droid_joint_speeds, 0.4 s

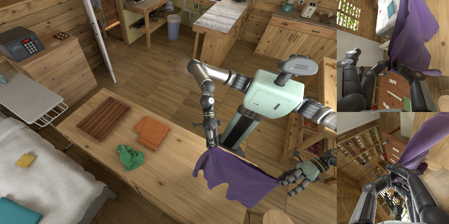R joints 127 62 -104 106 -47 12 -47, 653 -201 552, 63 53 -57, -67 0 -74, 0, tips 0 0 141, 23 -6 142, 0 14 151, -23 -8 141. L joints 112 54 -84 107 -55 3 136, 652 138 553, 63 -54 -56, -67 0 -74, 0, tips 0 8 145, 23 -78 145, 0 -9 148, -23 -78 145. Torso joints 846. Base. Camera 1087 -228 1312, -52 -30 -80, -52 86 2

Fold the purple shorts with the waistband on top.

[0.00, 0.00, 0.00, 0.00, 0.00, 0.00, 0.00, 1.00, 0.000, 0.000, 0.000, 0.000, 0.000, 0.000, 0.000, 0.000, 0.000, 0.000, 0.000, 0.000, 0.00, 0.00, 0.00, 0.00, 0.00, 0.00, 0.00, 1.00, 0.000, 0.000, 0.000, 0.000, 0.000, 0.000, 0.000, 0.000, 0.000, 0.000, 0.000, 0.000, 0.000, 0.000, 0.044, 0.001]
